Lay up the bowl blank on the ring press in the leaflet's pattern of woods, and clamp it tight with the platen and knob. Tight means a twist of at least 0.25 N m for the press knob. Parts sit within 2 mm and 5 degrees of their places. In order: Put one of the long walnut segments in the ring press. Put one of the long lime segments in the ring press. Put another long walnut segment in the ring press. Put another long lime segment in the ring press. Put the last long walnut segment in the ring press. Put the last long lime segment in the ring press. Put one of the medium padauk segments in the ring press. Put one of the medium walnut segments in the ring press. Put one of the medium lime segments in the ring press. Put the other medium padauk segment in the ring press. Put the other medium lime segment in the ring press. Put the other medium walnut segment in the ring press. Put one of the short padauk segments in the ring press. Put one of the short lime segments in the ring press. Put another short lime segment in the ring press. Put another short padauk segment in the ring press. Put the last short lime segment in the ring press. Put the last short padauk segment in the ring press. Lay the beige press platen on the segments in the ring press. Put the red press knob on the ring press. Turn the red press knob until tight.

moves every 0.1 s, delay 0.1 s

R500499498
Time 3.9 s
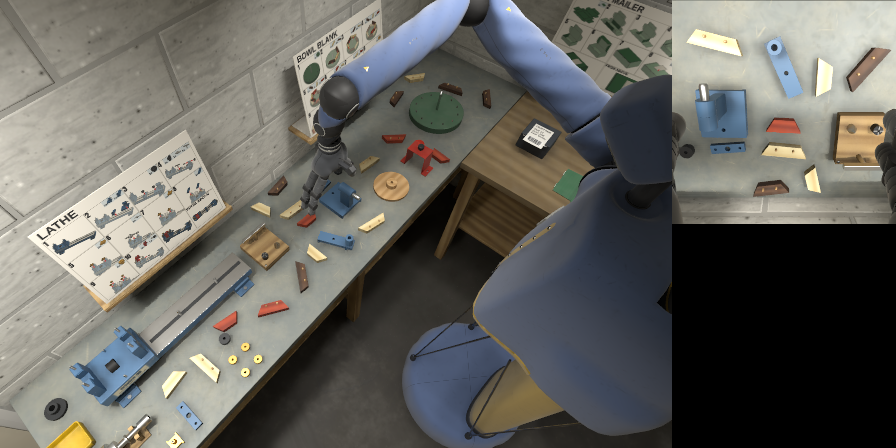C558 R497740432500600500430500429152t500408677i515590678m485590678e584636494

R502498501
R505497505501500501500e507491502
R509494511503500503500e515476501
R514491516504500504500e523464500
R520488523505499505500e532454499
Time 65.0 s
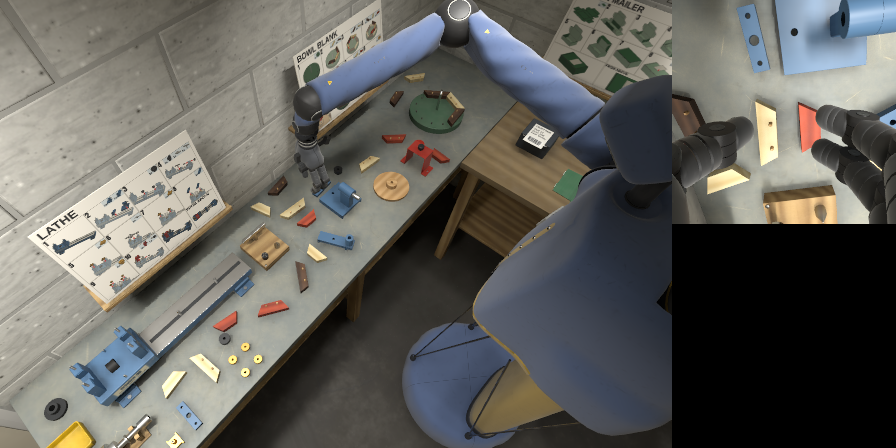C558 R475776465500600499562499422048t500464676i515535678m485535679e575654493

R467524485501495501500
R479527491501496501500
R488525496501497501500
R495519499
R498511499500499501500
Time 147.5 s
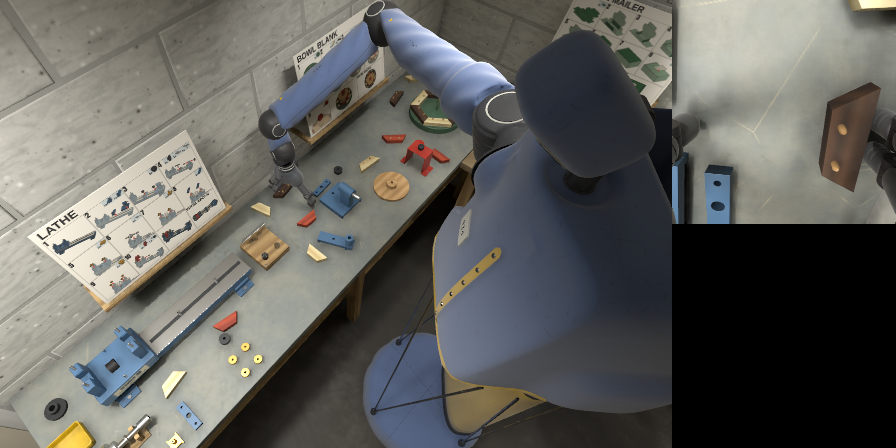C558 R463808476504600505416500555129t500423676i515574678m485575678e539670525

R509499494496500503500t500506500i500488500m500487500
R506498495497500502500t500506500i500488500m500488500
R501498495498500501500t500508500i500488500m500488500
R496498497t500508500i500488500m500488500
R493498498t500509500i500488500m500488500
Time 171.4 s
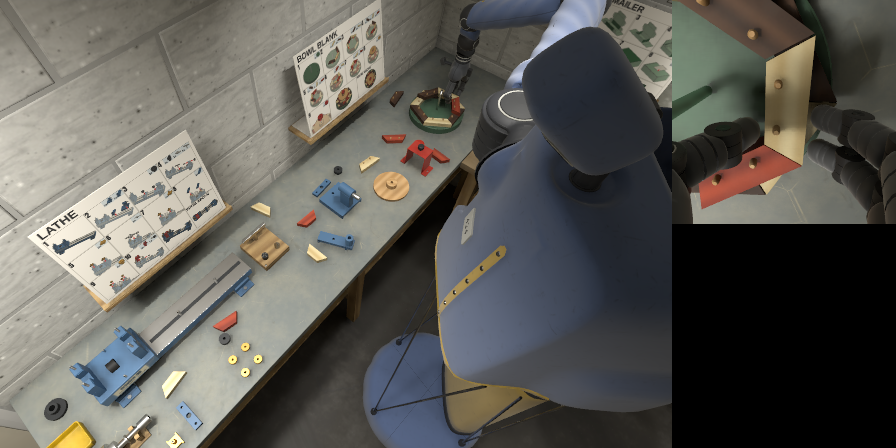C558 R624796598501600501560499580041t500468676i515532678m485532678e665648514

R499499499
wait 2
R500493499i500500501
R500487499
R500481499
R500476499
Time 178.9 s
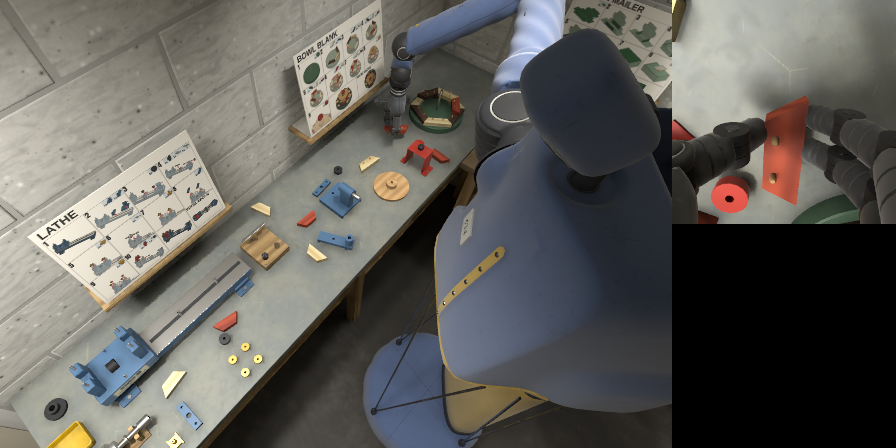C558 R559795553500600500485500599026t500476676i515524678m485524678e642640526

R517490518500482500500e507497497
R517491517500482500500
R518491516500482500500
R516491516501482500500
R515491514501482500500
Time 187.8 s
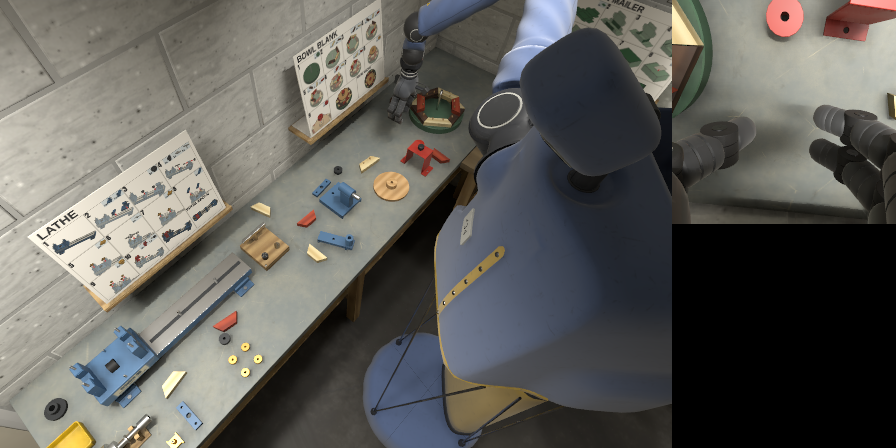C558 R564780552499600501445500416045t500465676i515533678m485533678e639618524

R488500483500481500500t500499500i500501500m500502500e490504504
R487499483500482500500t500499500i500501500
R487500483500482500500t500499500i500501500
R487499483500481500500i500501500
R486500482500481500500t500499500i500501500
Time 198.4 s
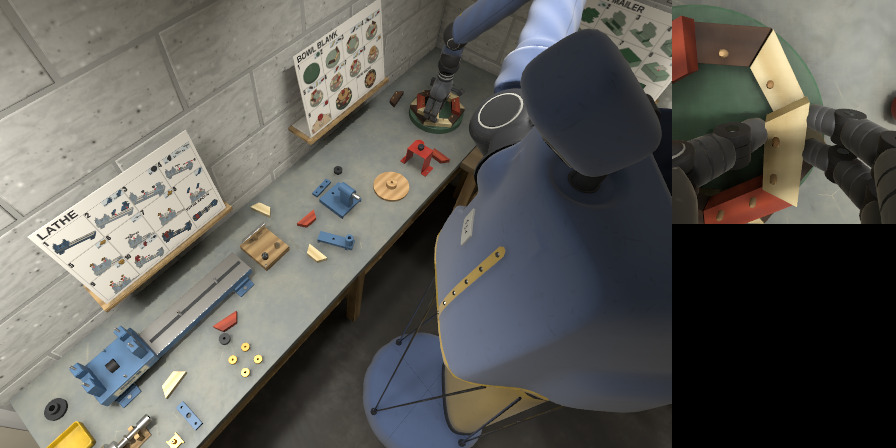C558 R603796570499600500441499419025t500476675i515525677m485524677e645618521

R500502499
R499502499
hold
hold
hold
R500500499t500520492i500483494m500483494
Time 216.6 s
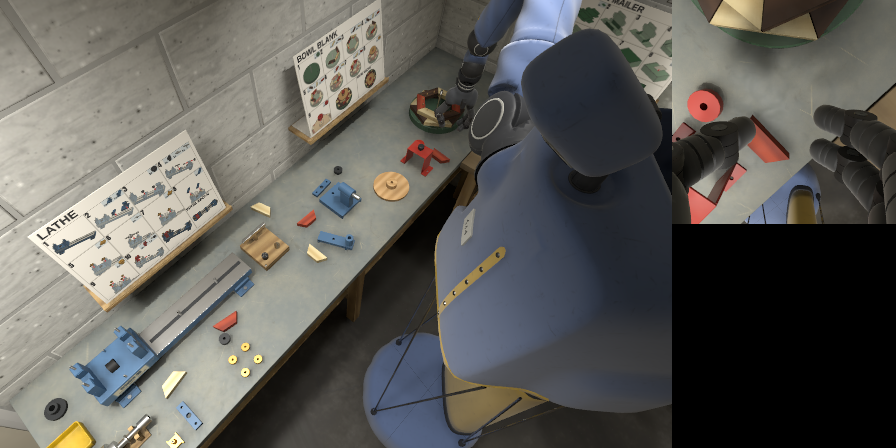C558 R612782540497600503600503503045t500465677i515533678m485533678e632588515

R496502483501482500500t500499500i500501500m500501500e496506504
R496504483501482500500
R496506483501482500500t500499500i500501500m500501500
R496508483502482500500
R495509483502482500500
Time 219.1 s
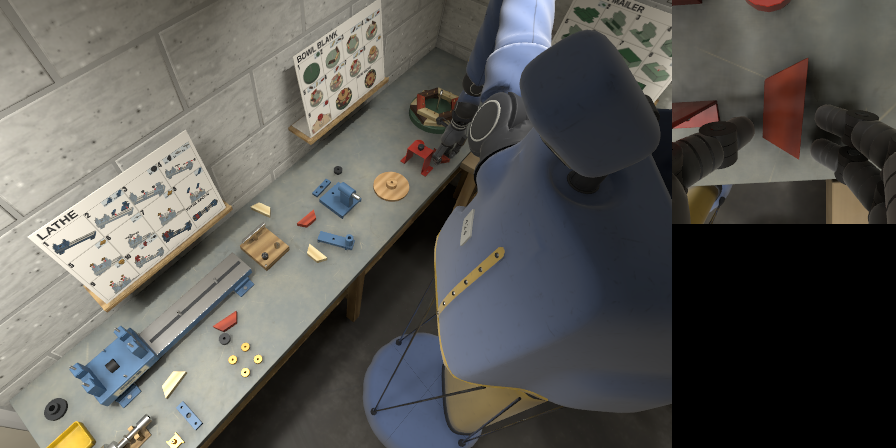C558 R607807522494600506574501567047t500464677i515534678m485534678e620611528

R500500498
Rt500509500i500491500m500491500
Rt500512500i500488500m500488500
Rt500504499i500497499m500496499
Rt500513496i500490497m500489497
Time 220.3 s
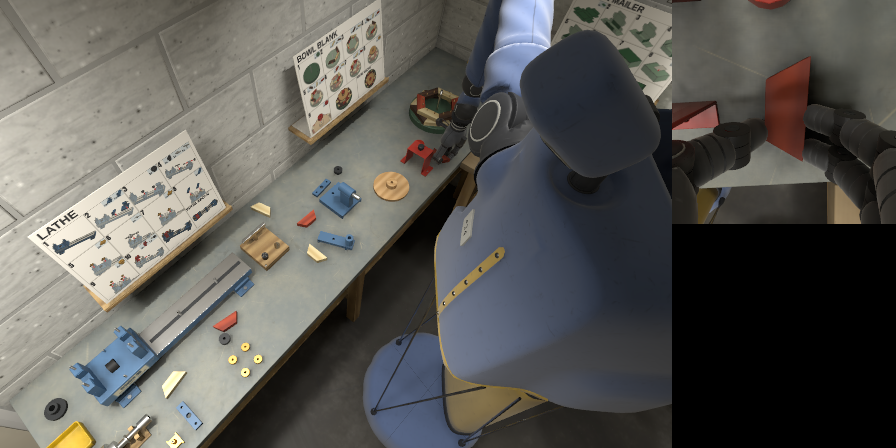C558 R608808522494600506574501567025t500476676i515524677m485524677e620612528

hold
hold
R501499499t500526488i500479492m500478492
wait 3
R501494499e504499499
R502488499
R503482500
R505478503
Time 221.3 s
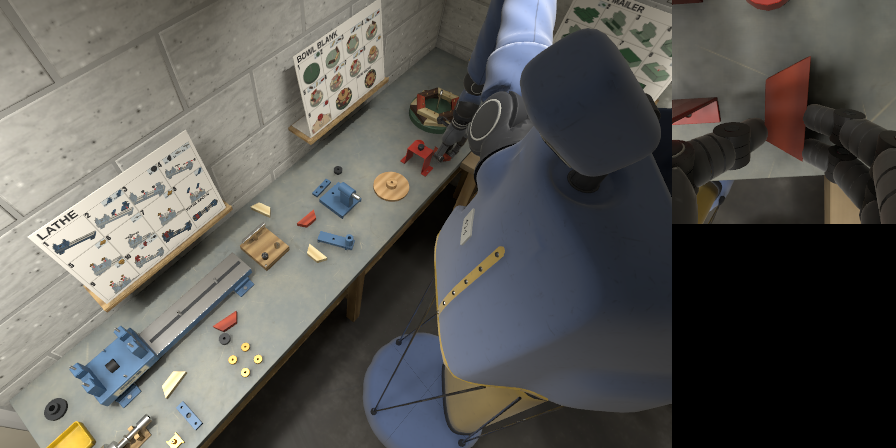C558 R608804522494600506574501567025t500476675i515524677m485524677e622608526

R507474509500501500500
R510474514500502500500
R515474523500504500500e509479489
R519475532500505500500e510481489
R521479537500506500500e507487492
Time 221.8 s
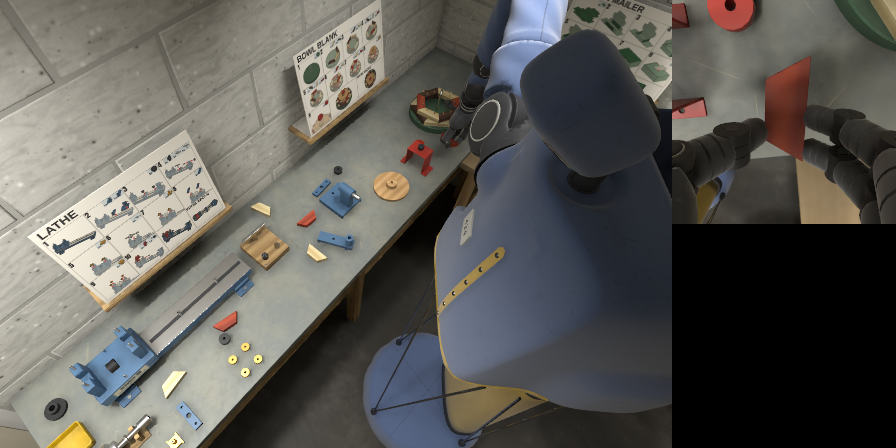C558 R615790533494600507578500563025t500476675i515524677m485524677e627594519

R522482541500507500500e504492495
R521485543500506500500e503498498
R521487544500505500500e502502500
R519488545500505500500e501506503
R517489547501506499500e501509504
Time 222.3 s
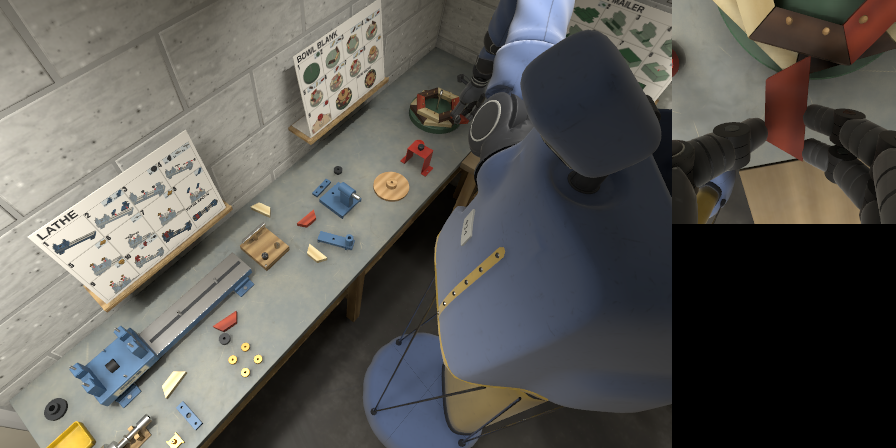C558 R627783557495600506584501554025t500476675i515524677m485524677e629590517

R512491548501507499500e500513506
R504494547501507500500e498518509
R495495546501508500500e495519510
R488497540500507500500e493520511
R487498532501505500500e494519510
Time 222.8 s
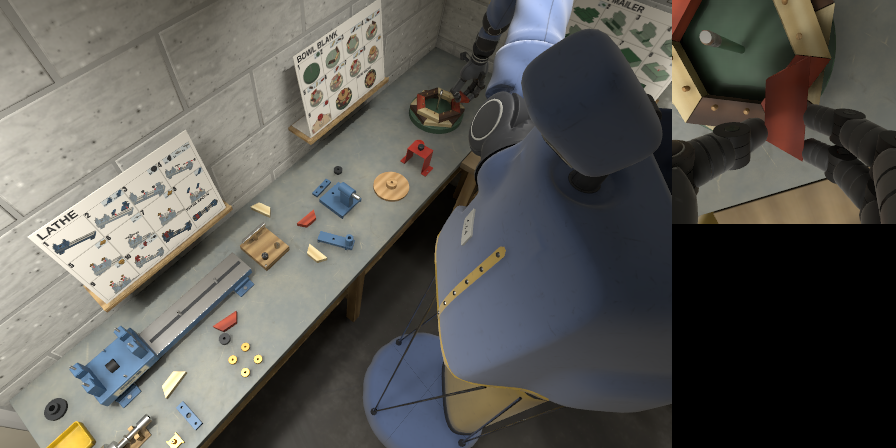C558 R628780583495600506591502542025t500476675i515524677m485524677e628596520

R489500523501504499500e494518509
R492508510
R497514502501501500500
R498514498
R499511498
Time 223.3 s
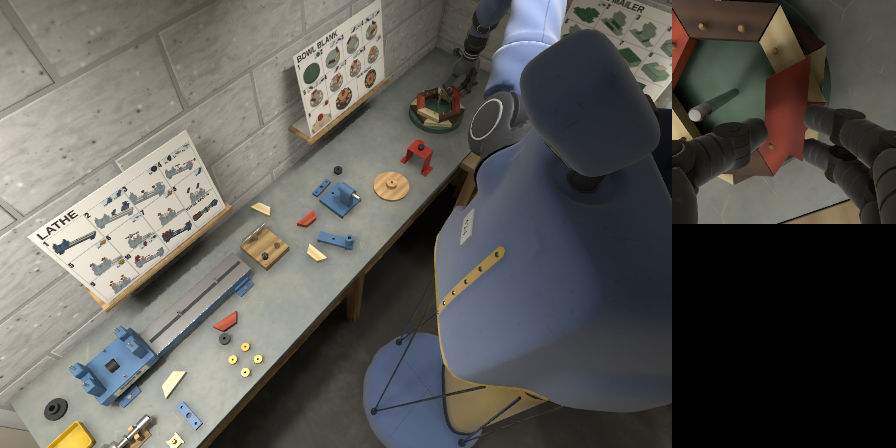C558 R624786589496600507592501538025t500476675i515524677m485524677e626603523

hold
R499500498
hold
hold
R501499499
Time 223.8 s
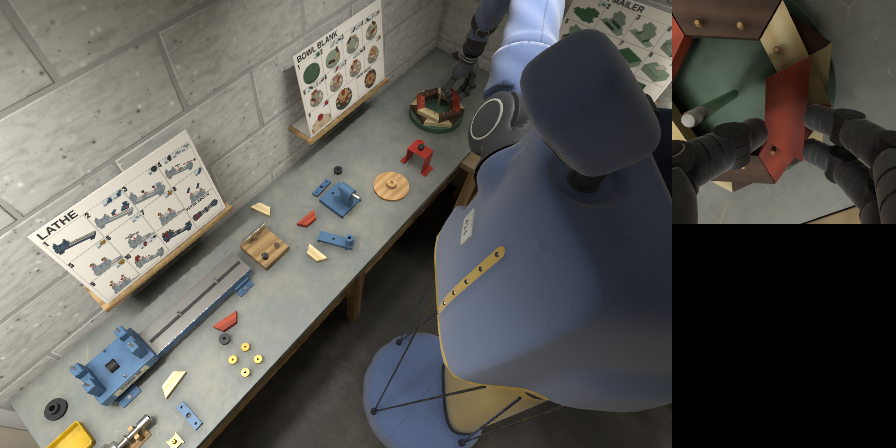C558 R624787589496600508592501538025t500476675i515524677m485524677e626604524

R501501499
R500503498
R499504498
R500503498
R500502499
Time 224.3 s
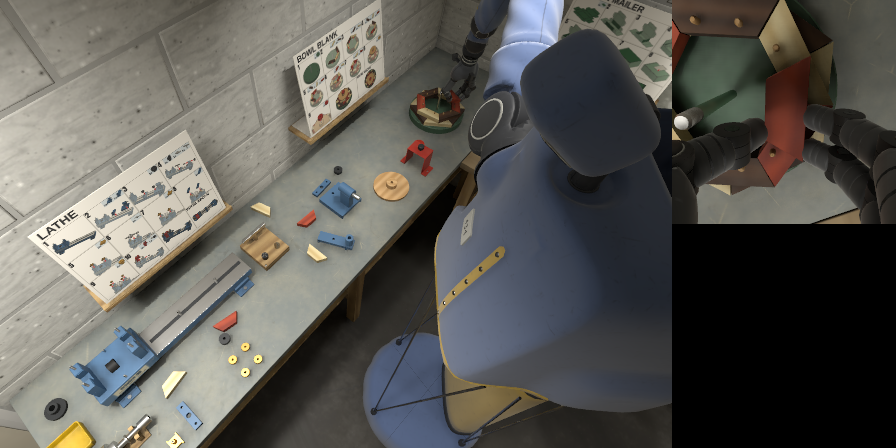C558 R624789589496600507592501538025t500476675i515524677m485524677e625605524

R500502499
R500503498
R500503498t500525489i500478491
R500502498
R500502499
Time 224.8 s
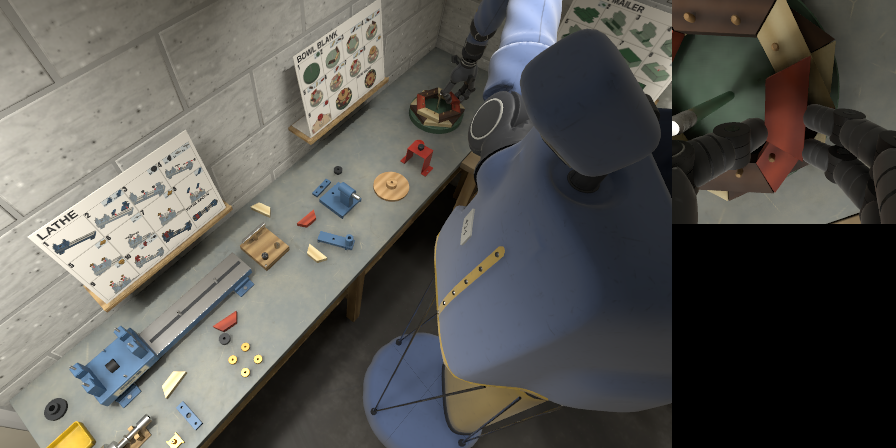C558 R624791589496600508592501538025t500476675i515524677m485524677e625607525

R500503499
hold
R499503498t500527488i500478491m500478492
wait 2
R499501498
Rt500521492i500483494m500483495
Rt500507498i500494499m500494499
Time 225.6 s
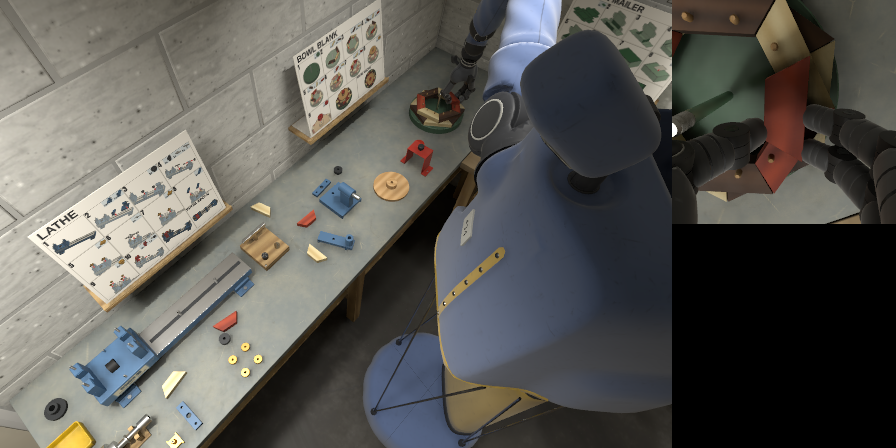C558 R624791589497600508592500538025t500476676i515523677m485524677e624607525

Rt500499500i500501500m500501500
Rt500498500i500502500m500502500
Rt500497500i500503500m500503500
Rt500497500i500503500m500505501
Ri500503500m500505501
Rm500506502
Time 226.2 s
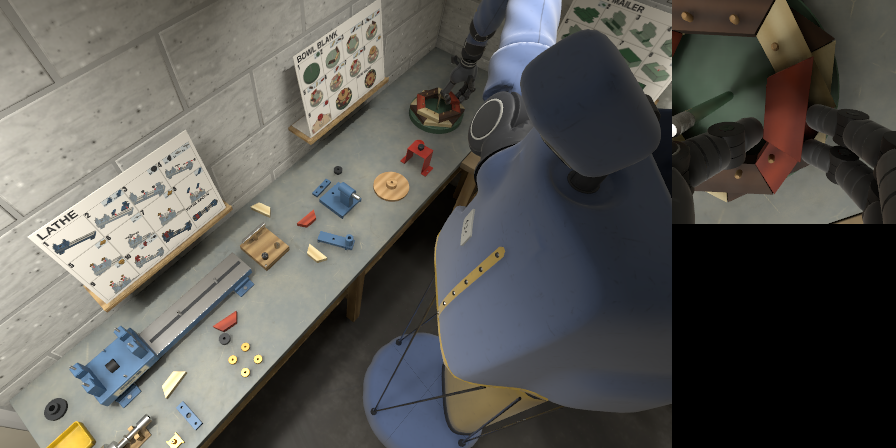C558 R624792589496600508592500538032t500471676i515527677m485525676e624607525

hold
R500500499m500506502
Rm500507502
hold
Rm500507502
Rm500507502
Rm500507502
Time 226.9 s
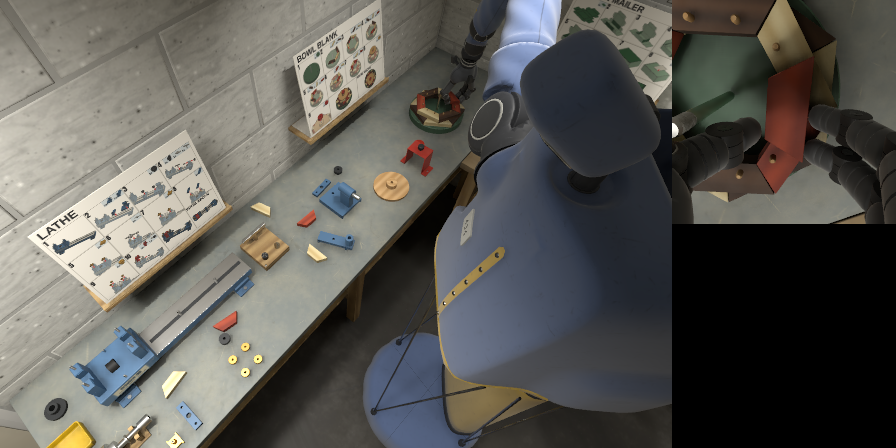C558 R624792589496600507592501538036t500470676i515529677m485528677e624607525

R500499499
R500495499
R500489498m500505501
R501480498t500499500i500501500m500498500
R501473497t500498500i500502500e506488494
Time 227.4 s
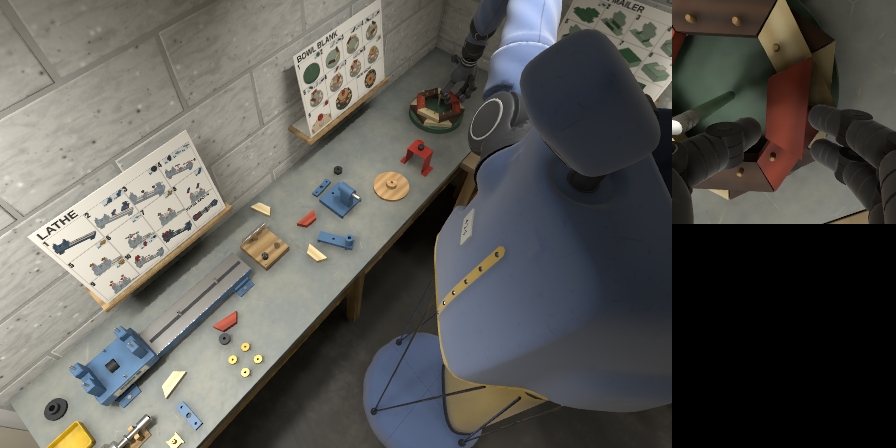C558 R624790589496600507592501538039t500470676i515529677m485534678e625606524

R500472494e506486493
R499473490500499500500e503485493
R494477479500498500500t500499501e501483493
R485484467499497500500e500484493
R476490461499497500500e498488495
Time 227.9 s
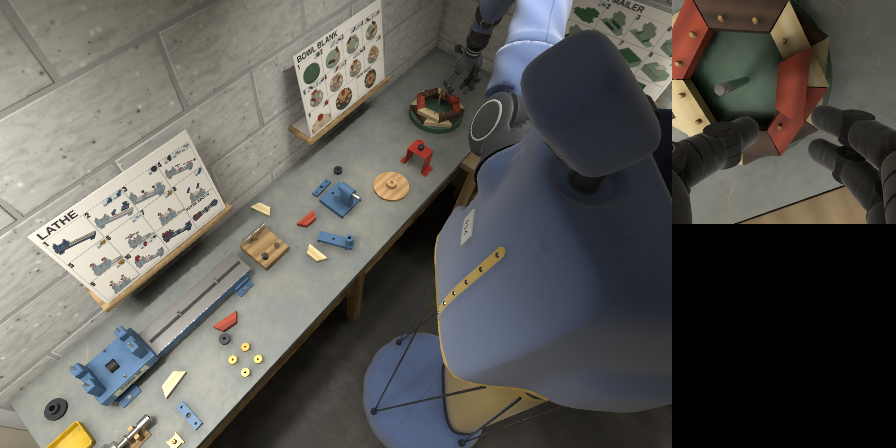C558 R623776582496600508592500540041t500468677i515531678m485532678e628590517

R468495460500497500500e496492497
R465497459500497500500e495495499
R465499460499497500500i500501501e495498501
R464499460499497500500e495500502
R464499460t500499500
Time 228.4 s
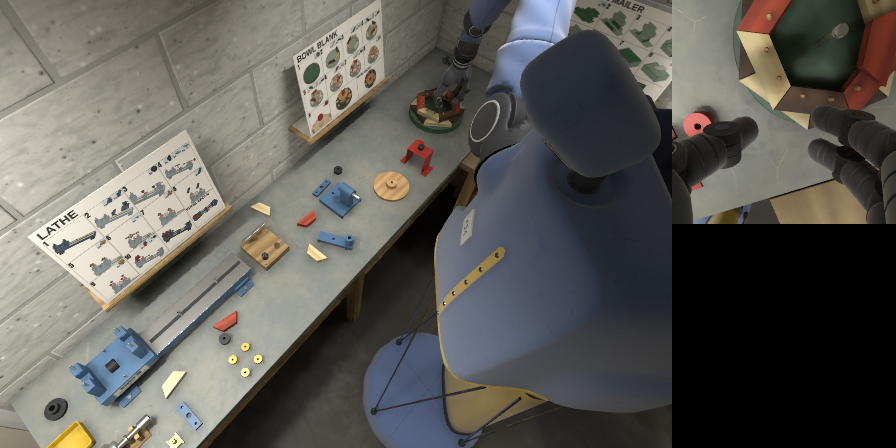C558 R607774562496600508589500545041t500467677i515531678m485532678e627585515

R463499460500498500500
R464499461499497500500
R463499460499497500500
R463499461500498501500m500501500e496509506
R463499461500497501500e496511507
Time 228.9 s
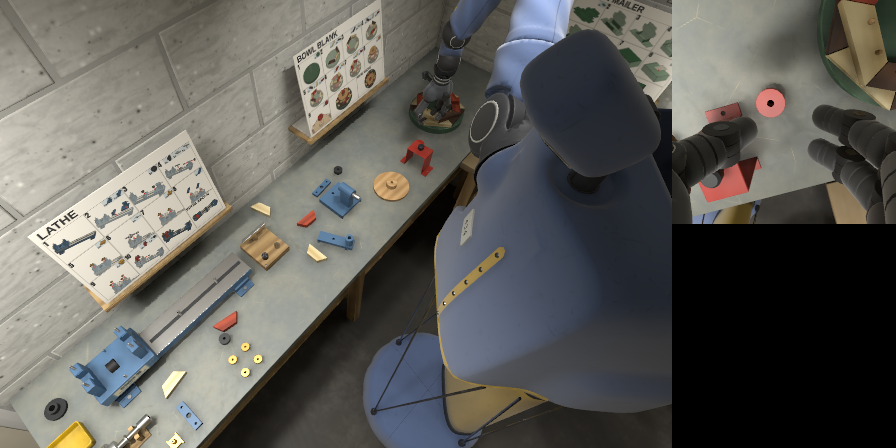C558 R585774539496600507587500549042t500467677i515532678m485531678e623584516

R464499461499497500500e493513509
R465499460499497500500
R465500459500497500500
R466500458500497500500
R467500457t500499500i500501500
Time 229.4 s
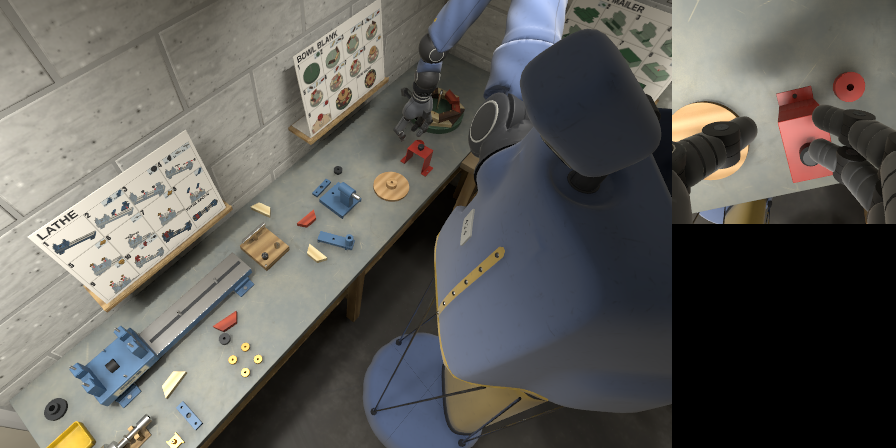C558 R565774517495600507584500554043t500467677i515532678m485532678e618591521

R467499457500497500500
R467498457500497500500
R467498456499497500500
R468499457499497500500
R467499456500497500500e484546516
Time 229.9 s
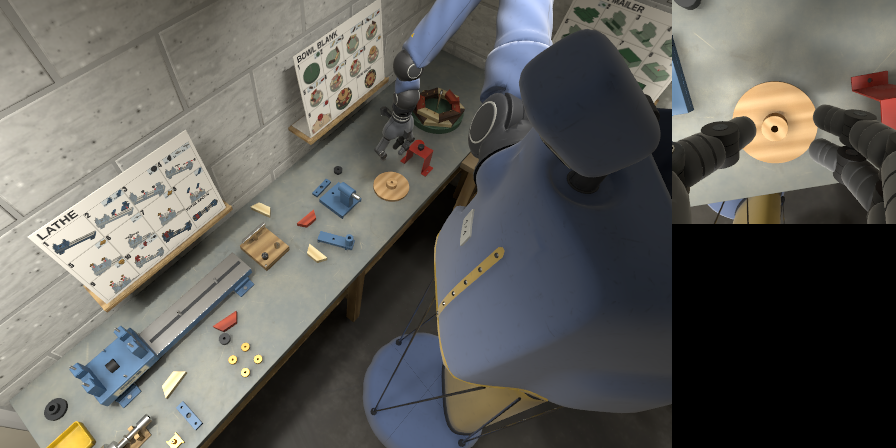C558 R549774496495600507582500558044t500466677i515533678m485532678e611602527

R468500456500497500500
R469500458500497500500
R469500459500497500500m500501500
R472500461500497500500
R475499464501497500500
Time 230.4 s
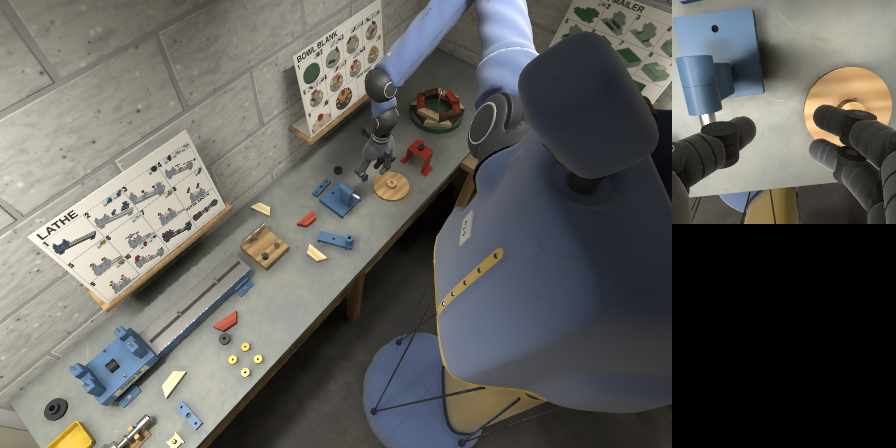C558 R529774472494600505578501563044t500466677i515533678m485533678e598639536

R480499468501497500500
R487500478
R492500487
R495499490
R496499490501499499500
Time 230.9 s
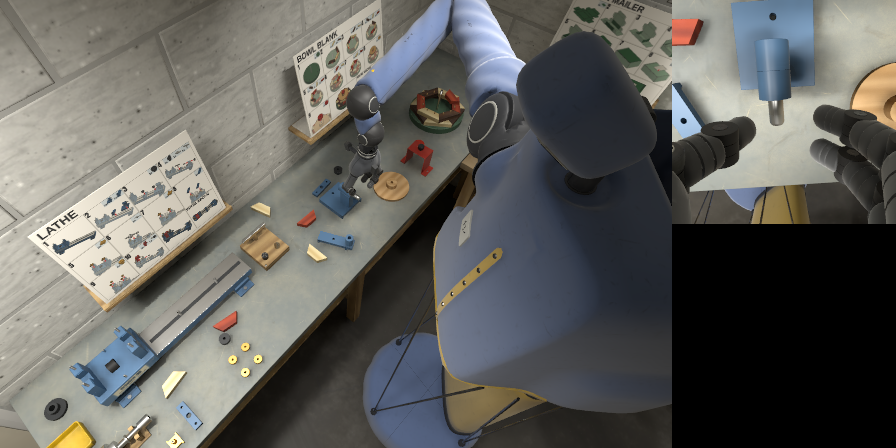C558 R521774460494600506576501565045t500466677i515533678m485533678e589659536

R495500490
R494500490500499500500
R494499489
R495499489
R495500489e490505499
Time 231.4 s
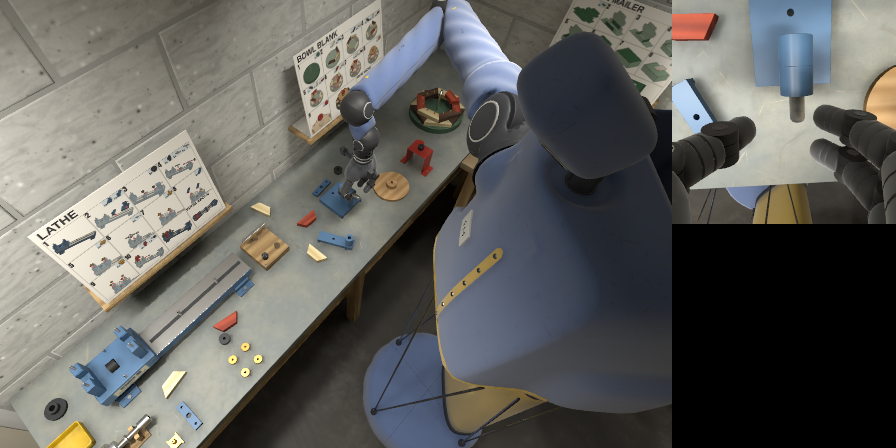C558 R517775455494600506575501567045t500466677i515533678m485533678e582672534

R495499490501499500500e488497500
R495499489e487496500
R495500489500499500500e487496500
R495501489e488496500
R495500489500499500500e487495499
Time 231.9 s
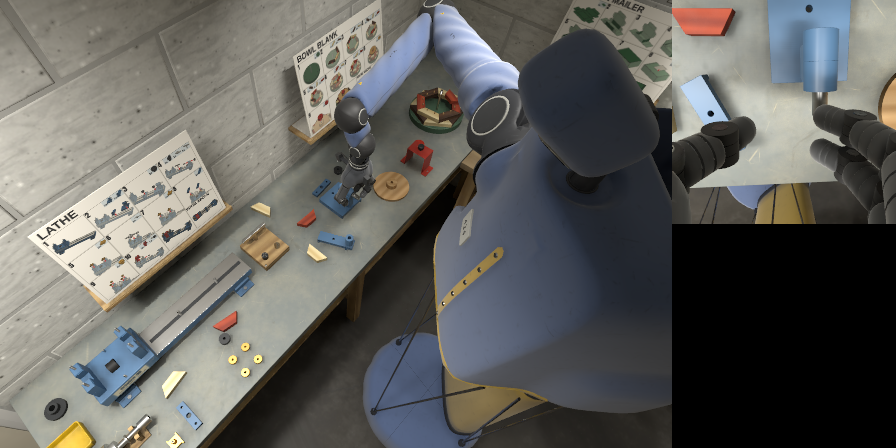C558 R514776450494600506574500568045t500466677i515533678m485533678e573673533

R495500489e487495499
R495500489500499500500e488497499
R495499489e489497499
R496500490e489497499
R495500490500499500500e489497498
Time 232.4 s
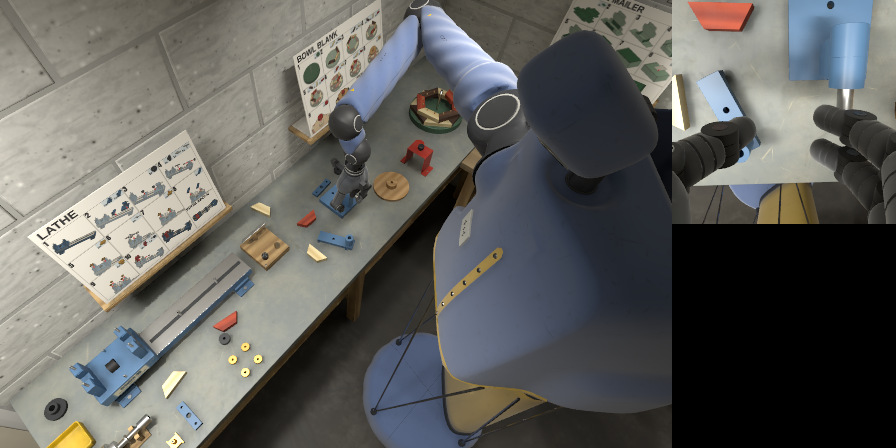C558 R511776445494600506573500569045t500466677i515533678m485533678e565673532

R492501485t500499500i500501500e482500496
R488504477500498500500e467501492
R483506472500497500500e457503487
R479507467500497500500e450502484
R475510461500497500500e440498478
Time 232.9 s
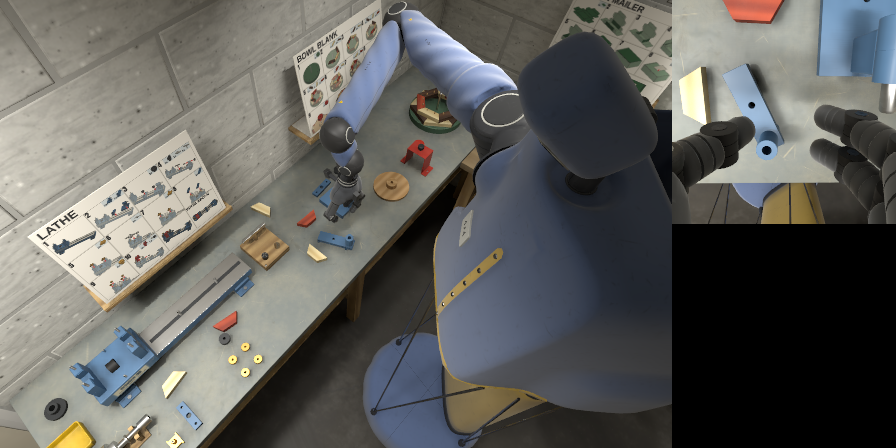C558 R504779434494600505570500571046t500465677i515534679m485533678e541674526

R473513460500497500500e437493473
R473515463500498500500e441487472
R477517470500498500500e451485474
R483516478e466488480
R488512484m500501500e479494486
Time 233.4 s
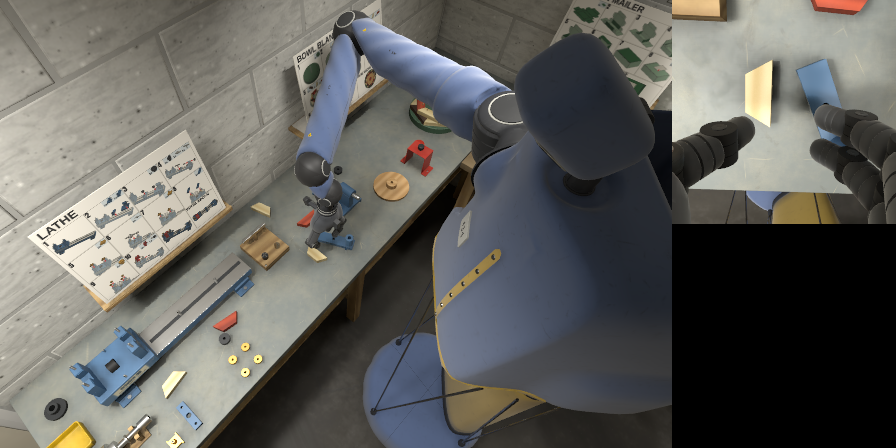C558 R490788416494600506567500574046t500465677i515534679m485533678e509669510

R493508489e490500493
R496504493
hold
hold
hold
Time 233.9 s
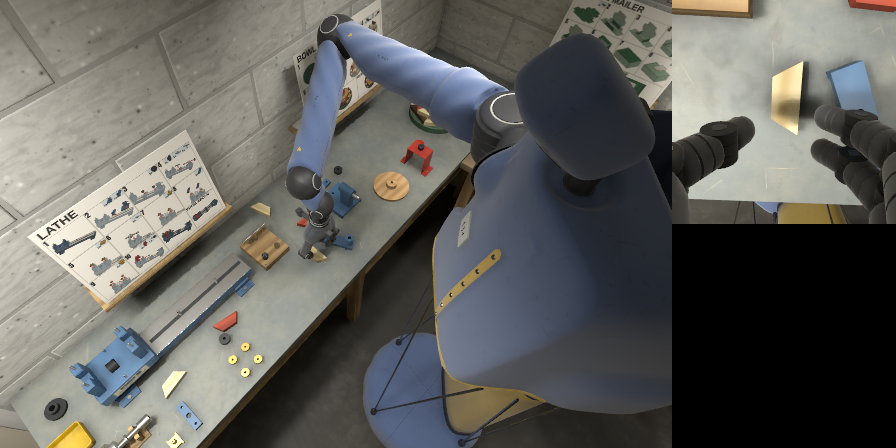C558 R486792412494600505567500575046t500465677i515534679m485534678e504669506

R501499498
hold
R502499498
hold
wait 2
R501503499
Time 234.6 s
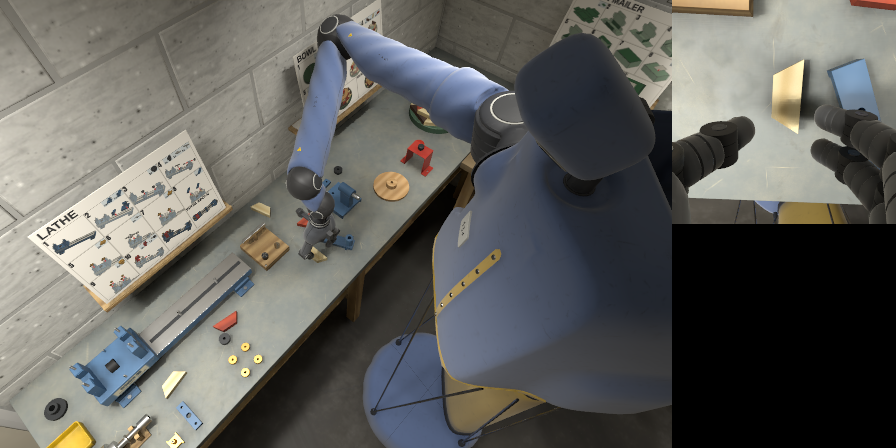C558 R486792412494600505567500574046t500465677i515534679m485534678e504669506

R502508500m500499500
R502514500500499500500
R503518501
R502518500
R502517499t500501500i500499500
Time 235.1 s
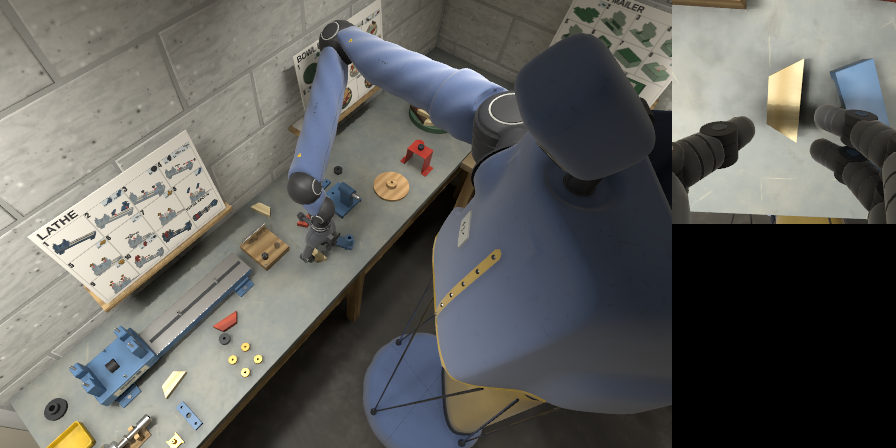C558 R487799412494600505566500575046t500465677i515534679m485533678e505673506

R502515499
R501513499
R501510499
R501507499
R501503499
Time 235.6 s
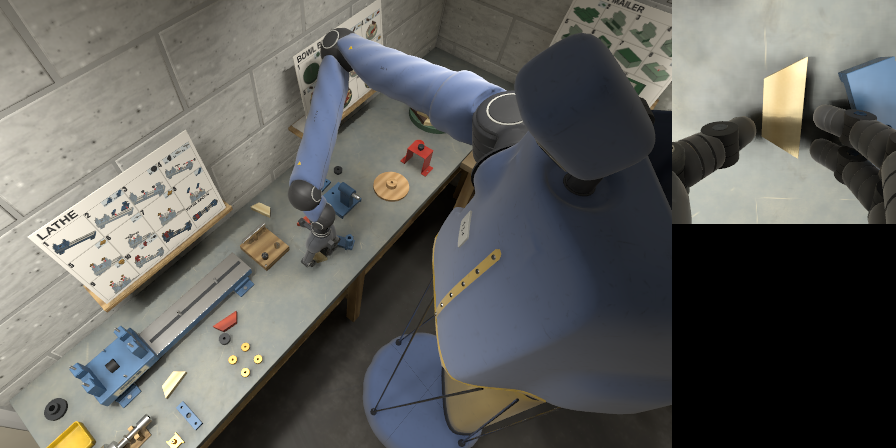C558 R487807412494600505566500575045t500466677i515533679m485533678e506678506

hold
Rt500505500i500495500m500496500
Rt500512500i500489500m500488500
Rt500508498i500493499m500494499
Rt500519493i500485495m500485495
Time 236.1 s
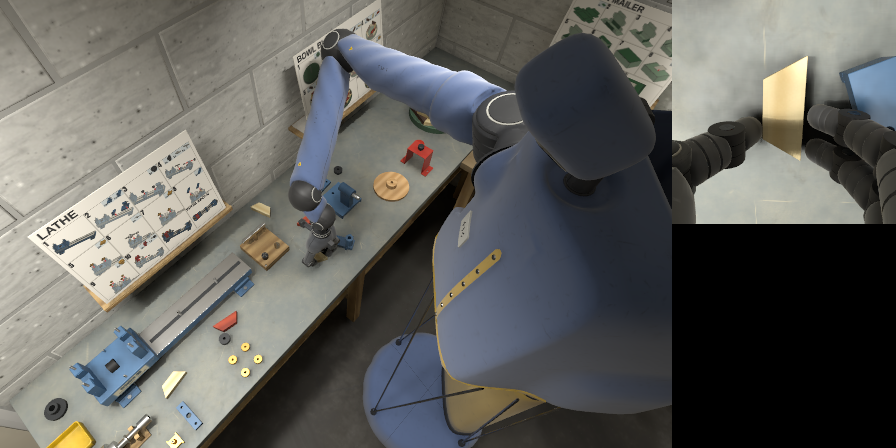C558 R487808412494600505566500575030t500474677i515525678m485526678e507679506

Rt500524490i500481493m500481493
Rt500526489i500479493m500478493
R501499498t500527488i500478492m500477492
Rt500528488
Ri500478492
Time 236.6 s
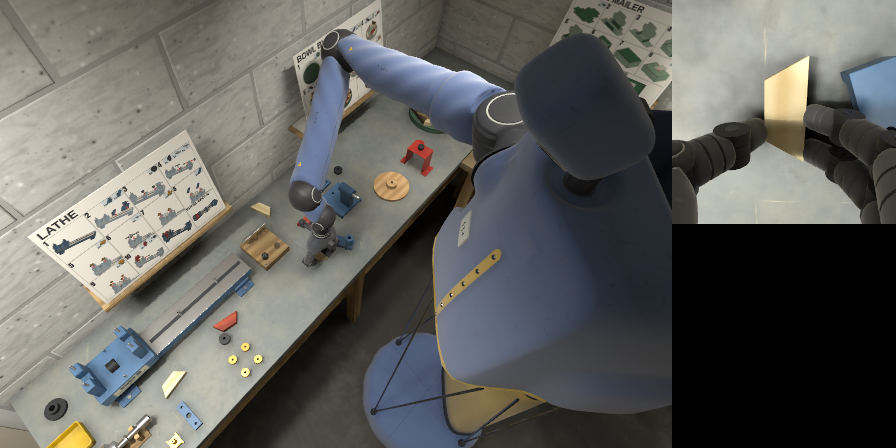C558 R487808412494600505566500575025t500476675i515524677m485525677e506679506

Rt500527488
hold
R501498499
R501493499
R500488499e501491502
R500481498e499487502
R501475499501500500500e500485503
R503472502e505484507
